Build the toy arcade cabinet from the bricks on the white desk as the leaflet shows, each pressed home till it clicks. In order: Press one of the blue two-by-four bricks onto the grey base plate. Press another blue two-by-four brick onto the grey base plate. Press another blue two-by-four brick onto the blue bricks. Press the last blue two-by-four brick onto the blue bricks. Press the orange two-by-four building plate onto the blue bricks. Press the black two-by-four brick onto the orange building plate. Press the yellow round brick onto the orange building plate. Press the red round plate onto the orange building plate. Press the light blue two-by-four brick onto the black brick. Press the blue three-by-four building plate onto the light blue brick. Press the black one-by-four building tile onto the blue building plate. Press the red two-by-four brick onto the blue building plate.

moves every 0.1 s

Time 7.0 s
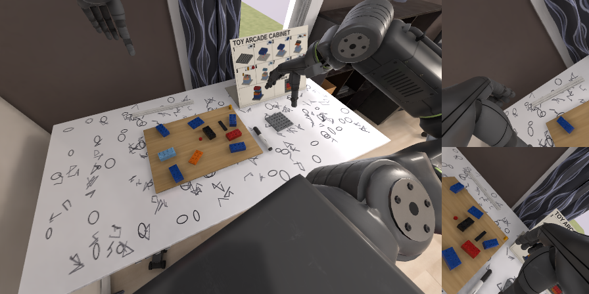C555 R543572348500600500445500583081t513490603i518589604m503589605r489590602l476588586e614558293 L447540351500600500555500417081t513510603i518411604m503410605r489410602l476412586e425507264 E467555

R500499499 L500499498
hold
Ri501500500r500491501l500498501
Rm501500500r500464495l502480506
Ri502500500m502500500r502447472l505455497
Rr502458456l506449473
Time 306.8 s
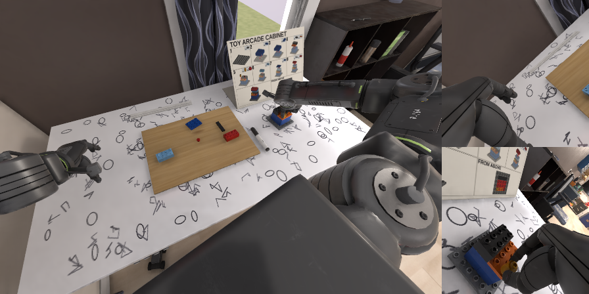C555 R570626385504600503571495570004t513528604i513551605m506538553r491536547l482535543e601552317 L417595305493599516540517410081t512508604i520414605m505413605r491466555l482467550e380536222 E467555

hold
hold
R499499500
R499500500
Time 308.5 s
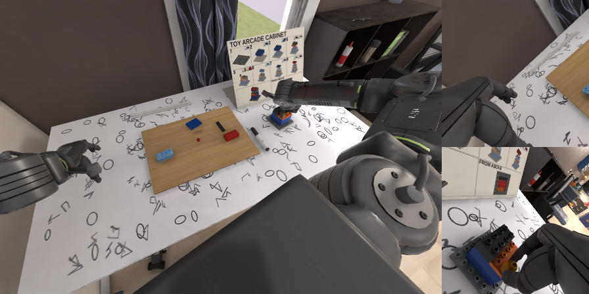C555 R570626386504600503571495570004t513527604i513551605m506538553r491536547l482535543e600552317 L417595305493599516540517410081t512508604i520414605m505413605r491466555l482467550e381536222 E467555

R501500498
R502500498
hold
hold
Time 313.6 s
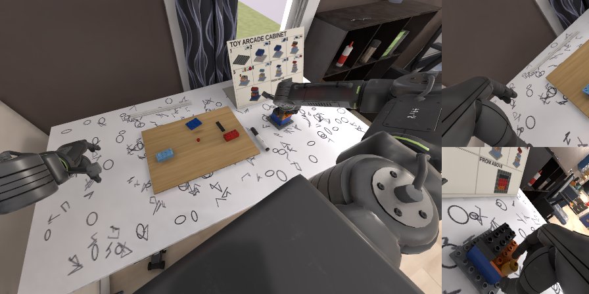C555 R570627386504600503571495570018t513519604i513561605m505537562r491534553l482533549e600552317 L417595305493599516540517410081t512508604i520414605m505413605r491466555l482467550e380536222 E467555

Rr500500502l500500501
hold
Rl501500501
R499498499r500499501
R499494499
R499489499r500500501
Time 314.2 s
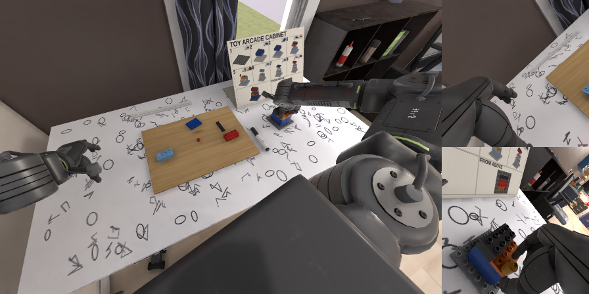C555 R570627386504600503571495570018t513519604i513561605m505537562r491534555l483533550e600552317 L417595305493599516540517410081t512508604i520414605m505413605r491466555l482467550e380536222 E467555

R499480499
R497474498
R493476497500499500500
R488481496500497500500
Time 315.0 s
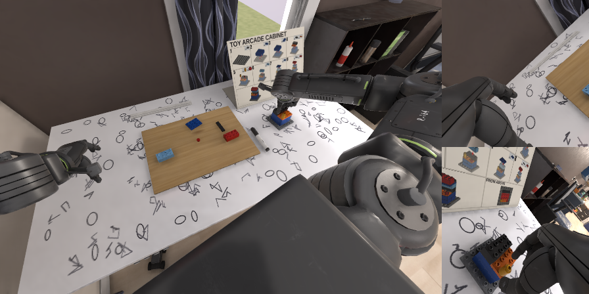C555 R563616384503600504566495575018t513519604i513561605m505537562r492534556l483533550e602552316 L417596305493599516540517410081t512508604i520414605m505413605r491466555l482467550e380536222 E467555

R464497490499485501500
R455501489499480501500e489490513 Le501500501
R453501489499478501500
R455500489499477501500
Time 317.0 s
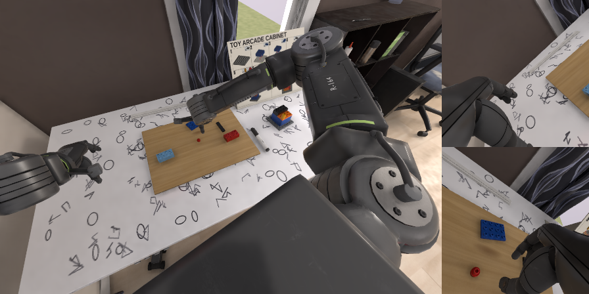C555 R482622362500600499492501600018t513519604i513561605m505537562r491534556l483533550e553545342 L417596305493599516540517410081t512508604i520414605m505413605r491466555l482467550e381536222 E467555

R479519495
R488521497
R495521499
R499518499
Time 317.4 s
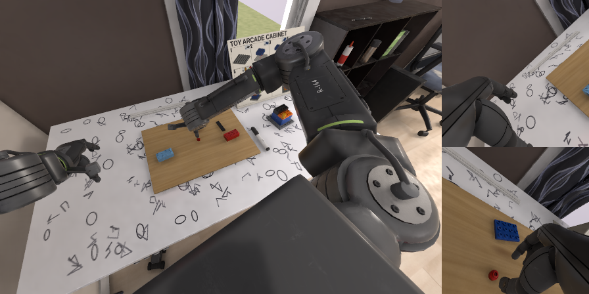C555 R477628361500600499492501600018t513519604i513561605m505537562r492534556l483533550e546547343 L417595305493599516540517410081t512508604i520414605m505413605r491466555l482467550e381535221 E467555

R500513499
R500508499
hold
hold
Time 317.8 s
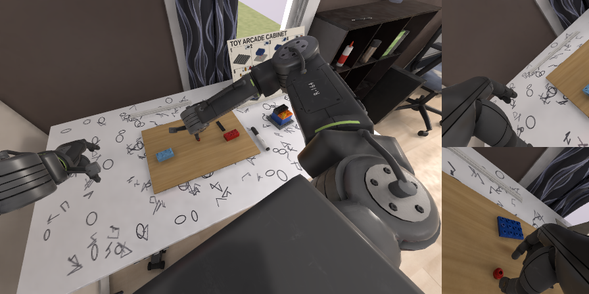C555 R477631361500600499492501600018t513519604i513561605m505537562r492534556l483533550e545549343 L417595305493599516540517410081t512508604i520414605m505413605r491466555l482467550e381536222 E467555

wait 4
R501500500
hold
hold
R501499499
hold
R501499499
hold
Rt500498501i500502501
Rt500491502i500510502
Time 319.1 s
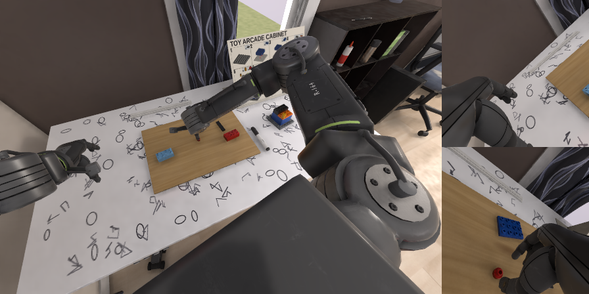C555 R477631361500600499492501600018t513519604i513561605m505537562r492534556l483533550e545549343 L417595305493599516540517410081t512508604i520414605m505413605r491466555l482467550e381536222 E467555

Rt500481501i500519500
Rt500476499i500522498
Rt500480497i500517497
hold
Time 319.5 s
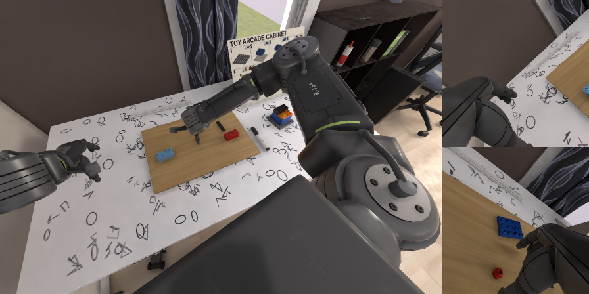C555 R477631361500600499492501600055t512494605i513586605m505537562r492534556l483533550e545549343 L417595305493599516540517410081t512508604i520414605m505413605r491466555l482467550e381536222 E467555

hold
hold
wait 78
R501501500t500507502i500498501
R501503500t500511499i500493502
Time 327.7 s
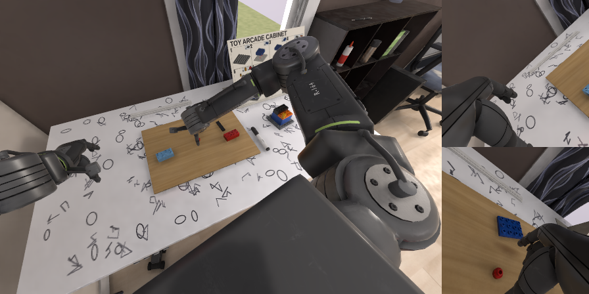C555 R477631361500600499492501600059t512491603i513588604m505537562r492534556l483533550e545550343 L417595305493599516540517410081t512508604i520414605m505413605r491466555l482467550e381536222 E467555

R501505500t500514493i500489496
R500507499t500513487i500488492
R500509499t500510488i500489486
R501510499t501511493i500490490
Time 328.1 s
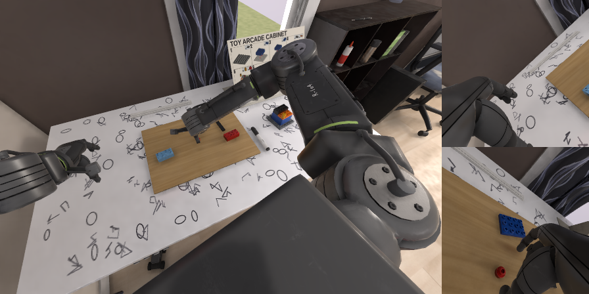C555 R477634361500600499492501600033t512509593i513572597m505537562r492534556l483533550e544551343 L417595305493599516540517410081t512508604i520414605m505413605r491466555l482467550e381536222 E467555

R501511499t502510498i501490495
R502511499i501490499
R501510499t501505500i501495500e494503500
R501509499t500499499i500500499
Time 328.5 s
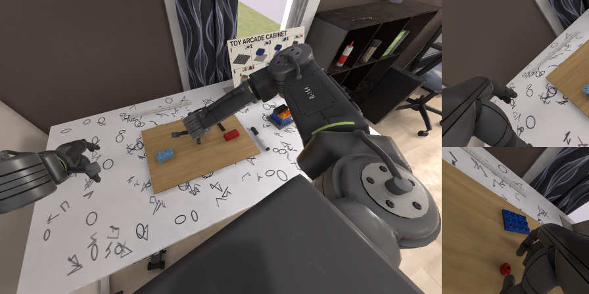C555 R477638361500600499492501600018t514518591i514560592m505537562r491534556l483533550e544553343 L417595305493599516540517410081t512508604i520414605m505413605r491466555l482467550e381536221 E467555

R500507499t500501499i500499499m500500499r500500498l500500499
R501505499t500499500i500498500m501500500r500500499l500499500
R501503500t500499500i500499500l500499500
Rt500503499i500496499m500500499l500500499
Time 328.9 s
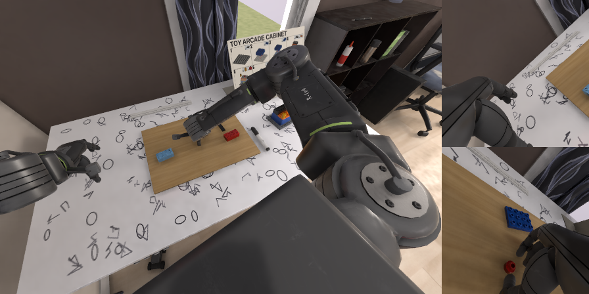C555 R477640361500600499492501600018t514518591i514560591m506537562r492534555l482532550e543554343 L417595305493599516540517410081t512508604i520414605m505413605r491466555l482467550e381536222 E467555

Rt500501500i500499500m500500501r500500501l500501500
Rt500503500i500497500m500500499r500500499l500501499
Rt500500501i500501501m500500501r500500501l500500501
hold
R500500499r500500501
R500502498
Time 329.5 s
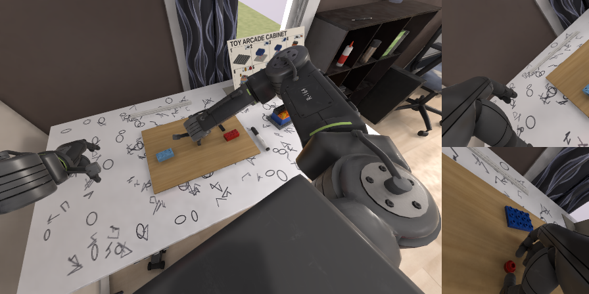C555 R477640361500600499492501600015t514520591i514558591m505537562r492534556l482533550e543554343 L417595305493599516540517410081t512508604i520414605m505413605r491466555l482467550e381536222 E467555

R500504498
R500505498
R500504498
R500503498
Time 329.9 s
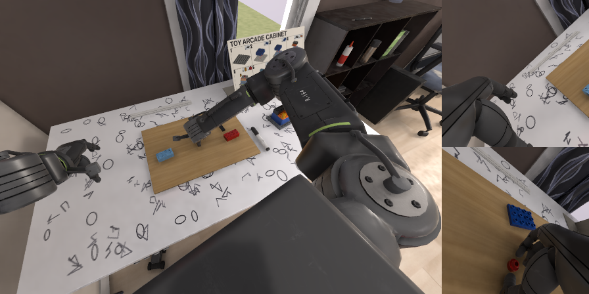C555 R477642361500600499492501600015t514520591i514559591m505537562r492534556l482533550e542555343 L417595305493599516540517410081t512508604i520414605m505413605r491466555l482467550e381536222 E467555

hold
hold
Rt501503500i500498501
Rt501505500i500496501
Ri500496501
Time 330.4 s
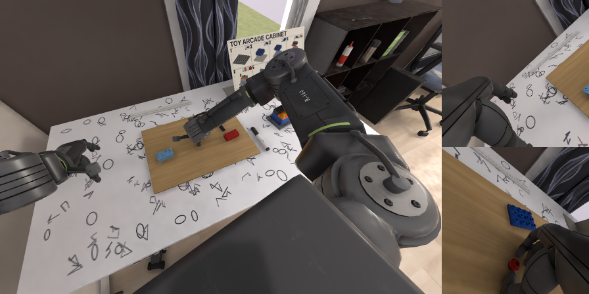C555 R477642361500600500492500600011t514523591i514557591m505537562r492534556l482533550e542555343 L417595305493599516540517410081t512508604i520414605m505413605r491466555l482467550e381536222 E467555

Ri500496501
Ri500496501
Rt500501500i500496501
Rt500502500i500496501
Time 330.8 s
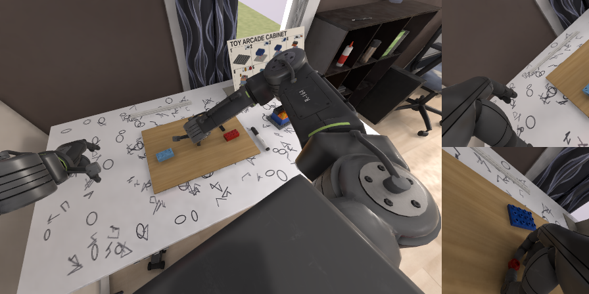C555 R477642361500600500492500600006t514525591i515552591m505537562r492534556l482533550e542555343 L417595305493599516540517410081t512508604i520414605m505413605r491466555l482467550e381536222 E467555

Rt500503500i500496501
Rt500499500i500499500
R501501499t500502498i500498498m500500498r500500498l500500499
R501498499i501497498m500500497l501500498
R500494499t501504499i501496499r500500497
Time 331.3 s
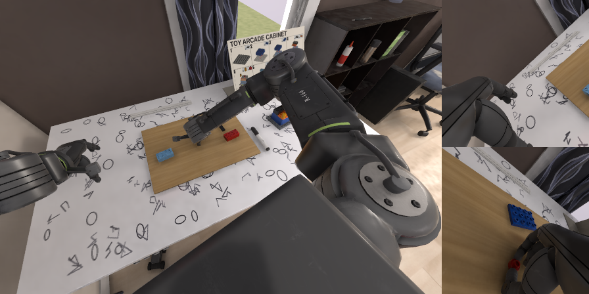C555 R477642361500600499492501600006t514526590i515551590m505537561r492534554l482533549e542555343 L417595305493599516540517410081t512508604i520414605m505413605r491466555l482467550e381536222 E467555

R500491499m500500497l501500498
R500490499r500500498l500500498
R500490500t500504499m500500497r500500498l500500498
R500492500i500496499r500500498l500500498
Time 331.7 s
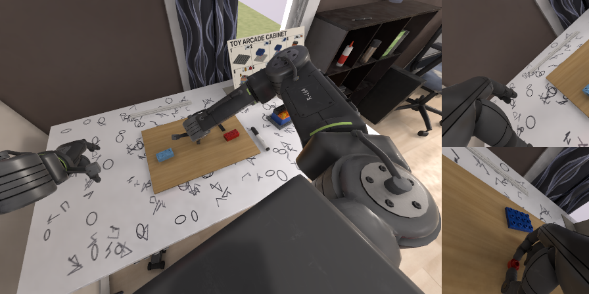C555 R477639361500600499492501600005t515526590i516550591m505537557r492534552l482533547e543554343 L417595305493599516540517410081t512508604i520414605m505413605r491466555l482467550e381536222 E467555

Rm500500497r500500498
hold
hold
Rt500503499i500497499r500501499l500501499
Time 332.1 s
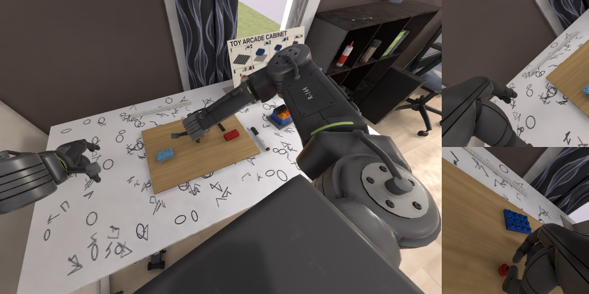C555 R477638361500600499492501600000t515529589i516547590m505537555r492534550l482533545e543553343 L417595305493599516540517410081t512508604i520414605m505413605r491466555l482467550e381536222 E467555

Ri500498499
Rt500502501i500497501m500500508r500500506l500500505
Rt500503502
Rt500497501i499504501m500500504r500500503l500499502
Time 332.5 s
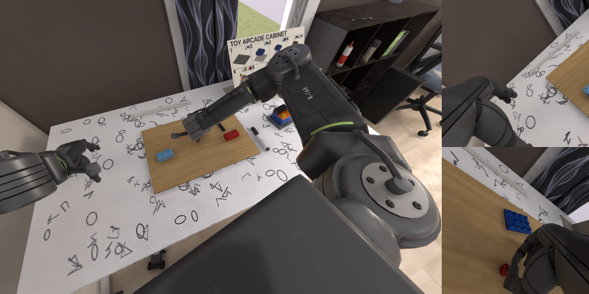C555 R477638361500600499492501600000t515532590i516544591m506536561r492534554l482533549e543553343 L417595305493599516540517410081t512508604i520414605m505413605r491466555l482467550e381536222 E467555

R501500499t500491500i499512500m500500502r500500501l500500501
R501501499t500491500r500500501l500500501
R501503499i499507500
R501504500
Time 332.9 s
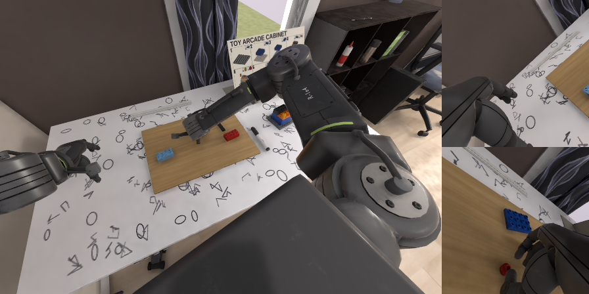C555 R477638361500600499492501600010t515524590i515556591m506536562r492534555l482533550e543553343 L417595305493599516540517410081t512508604i520414605m505413605r491466555l482467550e381536222 E467555

R501505500
R501504500
R501504499
R501503499
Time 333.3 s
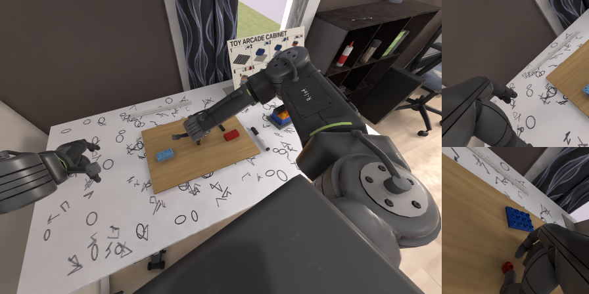C555 R477640361500600499492501600011t515523590i514556591m506536562r492534556l482533550e543555343 L417595305493599516540517410081t512508604i520414605m505413605r491466555l482467550e381536222 E467555

hold
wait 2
R500500499
R499500498
R498500498
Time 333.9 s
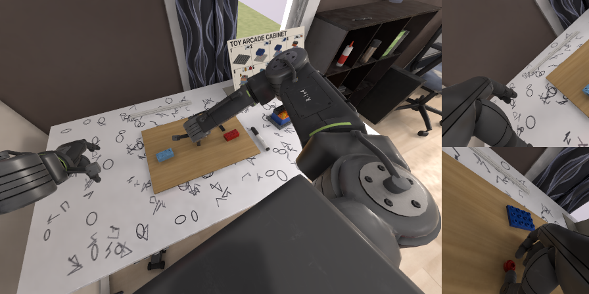C555 R477641361500600499492501600011t515523590i514556591m506536562r492534556l482533550e542555343 L417595305493599516540517410081t512508604i520414605m505413605r491466555l482467550e381536222 E467555

R498500498
hold
R500500499
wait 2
R501499499t500505500i501495500
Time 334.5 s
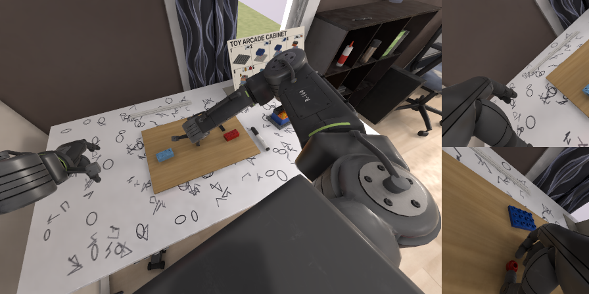C555 R476641360500600499492501600011t515523590i514556591m506536562r492534556l482533550e542555343 L417595305493599516540517410081t512508604i520414605m505413605r491466555l482467550e381536222 E467555

R501499498
hold
Ri500495500
Rt500498499i500499499
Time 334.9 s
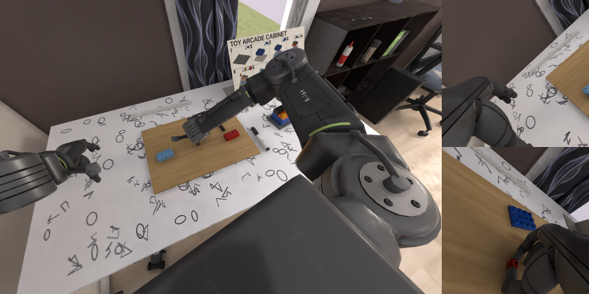C555 R476641360500600499492501600004t515527591i515551592m506536562r492534556l482533550e542555343 L417595305493599516540517410081t512508604i520414605m505413605r491466555l482467550e381536222 E467555

Rt500501498i500497498m500500498r500500498l500500498
Rm500500497
Rt500503499i500497499r500500497l501500498
Rm500500497l501500498
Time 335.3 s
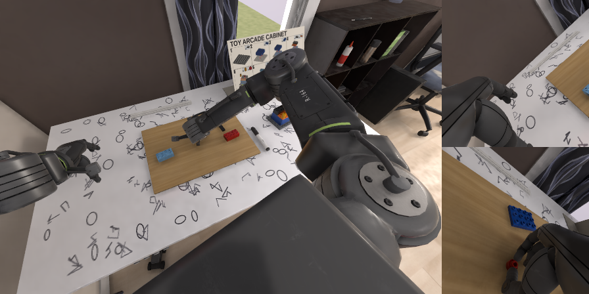C555 R476641360500600499492501600004t514527590i515550591m506536560r492534553l482533548e542555343 L417595305493599516540517410081t512508604i520414605m505413605r491466555l482467550e381536222 E467555

Rt500503499r500500498
Ri501497499m500500497r500500498l500500498
Rt501504499r500500498l500500498
Rm500500497r500500498
hold
